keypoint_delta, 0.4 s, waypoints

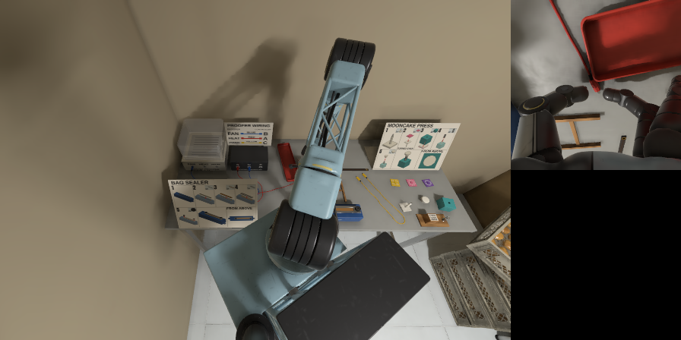R 292 1072 627, 5 100 4, 10 -4 99, 22, tips 0 -24 158, 30 125 157, 0 22 160, -30 125 157. Base. Head -32 57. Camera 1097, 0 84 54, 100 0 0

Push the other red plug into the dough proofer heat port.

R500516500500500495501500504t500500500i500500500m500500500r500500500 B500500500
